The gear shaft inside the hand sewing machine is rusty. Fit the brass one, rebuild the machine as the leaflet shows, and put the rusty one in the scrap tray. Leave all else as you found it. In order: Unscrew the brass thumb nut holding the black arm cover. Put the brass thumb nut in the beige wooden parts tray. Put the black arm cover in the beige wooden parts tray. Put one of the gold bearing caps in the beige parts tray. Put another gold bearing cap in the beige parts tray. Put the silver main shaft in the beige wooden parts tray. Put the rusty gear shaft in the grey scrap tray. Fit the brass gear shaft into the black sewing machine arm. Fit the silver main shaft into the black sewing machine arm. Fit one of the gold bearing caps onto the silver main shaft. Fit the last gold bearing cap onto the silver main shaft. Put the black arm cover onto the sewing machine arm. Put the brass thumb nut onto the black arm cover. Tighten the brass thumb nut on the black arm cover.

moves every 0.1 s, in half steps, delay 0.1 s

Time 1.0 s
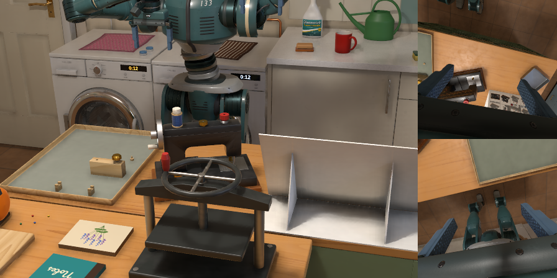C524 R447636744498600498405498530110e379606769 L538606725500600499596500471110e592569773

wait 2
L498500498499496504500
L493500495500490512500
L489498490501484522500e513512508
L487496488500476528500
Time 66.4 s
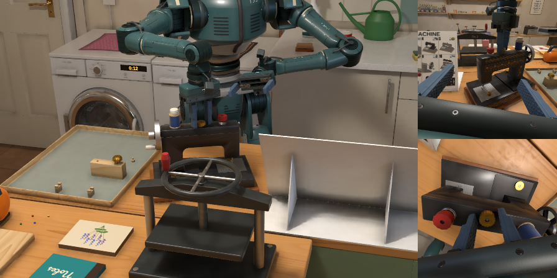C524 R488667649500600497414498449037e434616702 L523662698463508407410523538110e618649761

R500500500500566500500
R502502500502584500500
R500500502500596500500
R500500500500602500500
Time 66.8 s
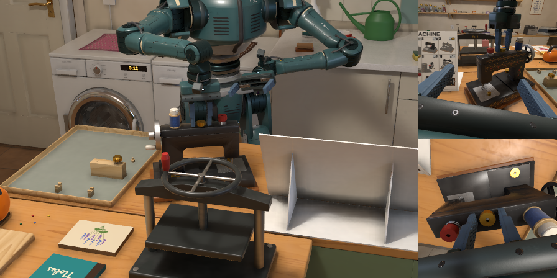C524 R488667649498600497400498493037e435616702 L523662698463507407410523538110e618649761

R500500500500604500500
R502500500500606500500
R500498500500606500500
R500498500500604500500
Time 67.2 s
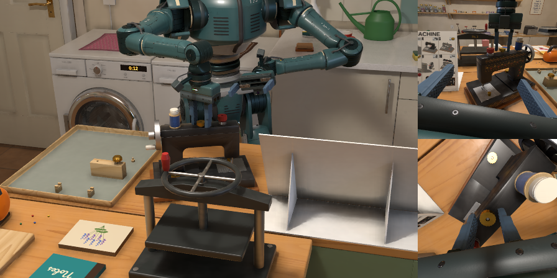C524 R488667648497600499424498565037e435617702 L523662698463507407410523538110e618649761

R500500500500604500500
R500500500500604500500e498494500
R500500500500604500500
R498500500498604500500
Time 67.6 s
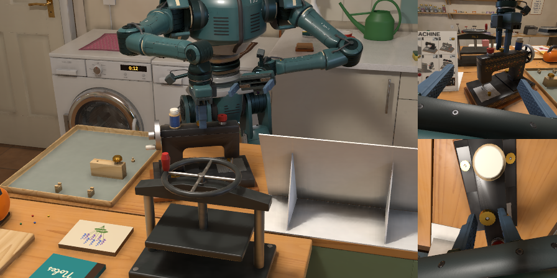C524 R487667648497600502491498600037e435617702 L523662698463507407410523538110e618649761

R498502500500604500500
R500500500500604500500
R502500500500604500500
R502500500500604500500
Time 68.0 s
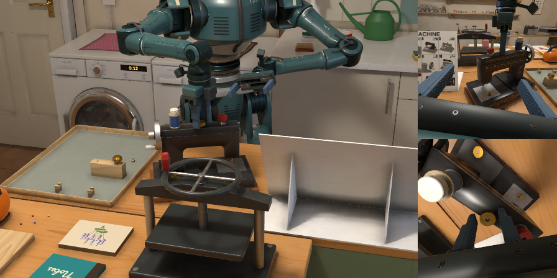C524 R487667649499600503563498578037e435617702 L523662698463508407410523538110e618649761

R500500500500604500500
R500500498500604500500
R498500498500604500500
R498500500500604500500
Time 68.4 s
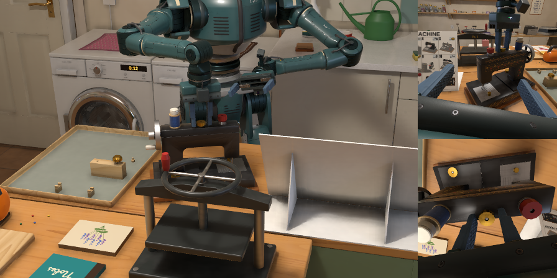C524 R487667649502600503599498511037e435617702 L523662698463507407410523538110e618649761

R498500502500604500500e498494502
R500500500500604500500 Le500500500
R502500500500604500500e500496500
R502502502500604500500
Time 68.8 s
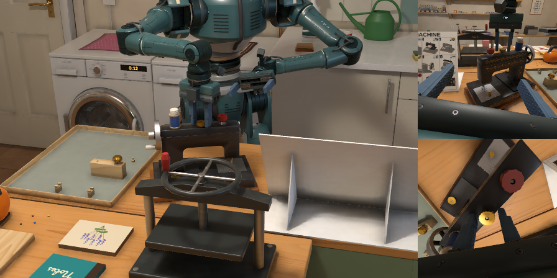C524 R487666650503600501579498439037e435617702 L523662698463507407410523538110e618648762

R500494500500604500500
R498502502500604500500
R500500500500602500500
R500500500500592500500
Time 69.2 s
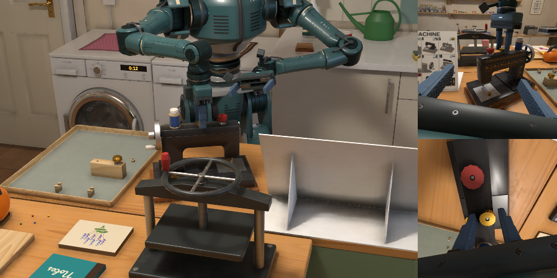C524 R488667650503600498514498401037e434617702 L523662698463507407410523538110e618648761

R500500500500576500500
R500500500500544500500
hold
hold
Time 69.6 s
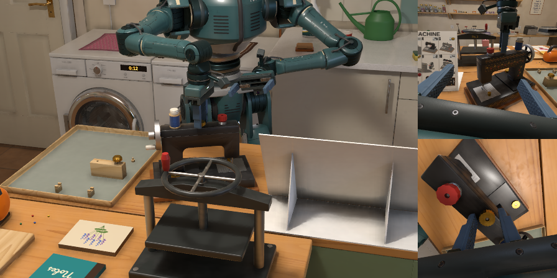C524 R488667649502600497463498407037e434617702 L523662698463507407410523538110e618648761

hold
R502500500500500500464
hold
hold
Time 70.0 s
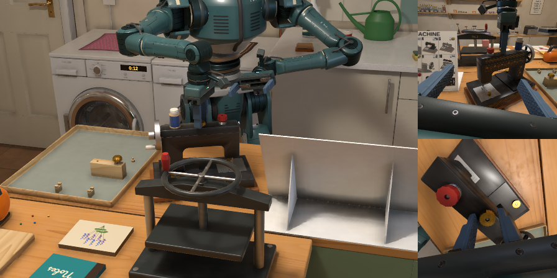C524 R488667649502600497460498408030e434617702 L523662698463507407410523538110e618648761

hold
hold
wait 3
R500500500500486500500
R500500500500470500500
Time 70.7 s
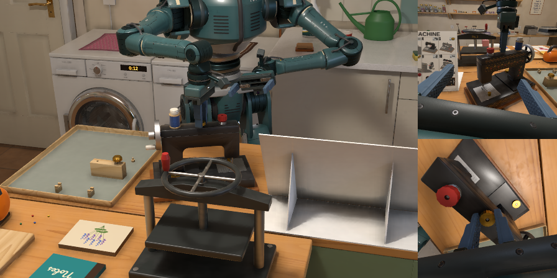C524 R488667649501600497460498408024e435617702 L523662698463507407410523538110e618648761

R500500500500452500500
R500500500500434500500
R500498500500416500500
R500498500500404500500
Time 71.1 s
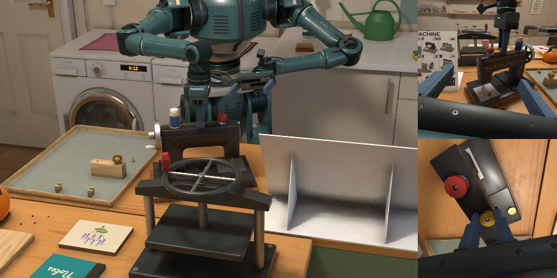C524 R488667650502600498494498400024e434617702 L523662698463507407410523538110e618648761

R500498500500398500500
R500498500500396500500
R500496498500394500500
R500496498500396502500
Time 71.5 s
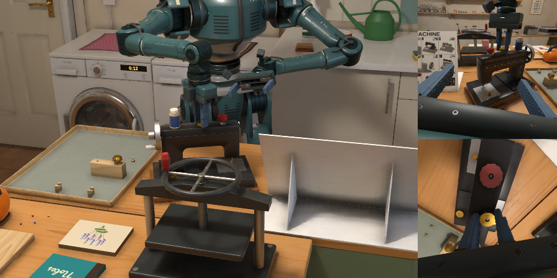C524 R488667650504600500563498422024e434617702 L523662698463507407410523538110e618648761

R500496498500396502500
R500498498500396500500
R501498496500396500500
R503498496498394500500
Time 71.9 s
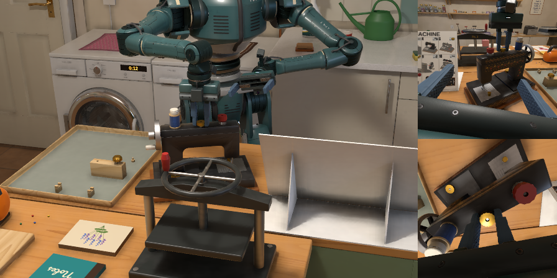C524 R487667650502600503599498488024e435617702 L523662698463507407410523538110e618648761

R503496496498394500500
R503496496498396500500
R503496496498396500500
R503496496500396500500
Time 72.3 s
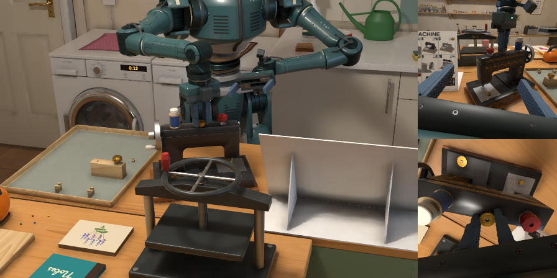C524 R487667649500600503579498561024e435617702 L523662698463507407410523538110e618648761

R503494496500396498500
R503494496498396498500
R504494499498396498500
R504492499500396498500
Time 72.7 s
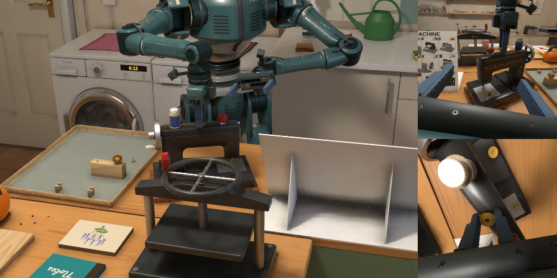C524 R487667649497600503514498599024e435617702 L523662698463508407410523538110e618648761

R504492499500394498500
R504492499498394498500
R504492499498396500500
R504492499500396500500
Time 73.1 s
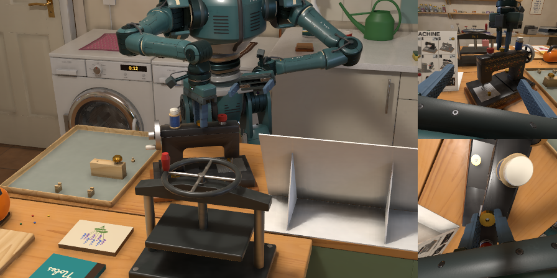C524 R487667648497600500441498580024e435617702 L523662698463508407410523538110e618648761

R502492498500396498500
R502492500500396498500
R502490500500396500500
R502490500498398500500
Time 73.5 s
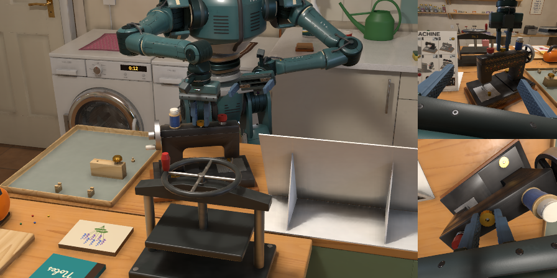C524 R488667648497600498401498516024e435617702 L523662698463508407410523538110e618648761

R502490500498408498500
R502490500500426500500
R502490500500456500500
hold
